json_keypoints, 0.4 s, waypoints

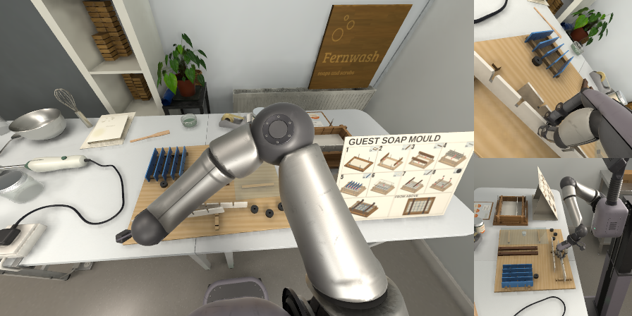R 346 159 68, 0 0 -100, 100 0 0, 0, tips 13 31 105, 19 43 106, 5 44 105, -8 34 54. Base. Head -6 49. Camera 129 -7 564, 66 -6 -75, -10 -100 0
{"arm": {"points": [346.1, 159.3, 188.0, 335.6, 159.5, 68.1, 355.6, 159.5, 68.0], "thumb": [12.6, 31.1, 104.6], "index": [19.3, 42.7, 105.6], "middle": [5.0, 43.6, 104.6], "ring": [-8.4, 33.9, 53.5]}, "base": [0.0, 0.0, 0.000], "head": [-0.098, 0.850]}

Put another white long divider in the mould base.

{"arm": {"points": [365.2, 147.4, 268.0, 354.5, 147.7, 148.1, 374.5, 147.5, 148.0], "thumb": [14.6, 47.0, 98.7], "index": [18.7, 37.5, 102.7], "middle": [5.0, 37.4, 101.7], "ring": [-8.4, 33.9, 50.7]}, "base": [0.1, -0.2, 0.000]}
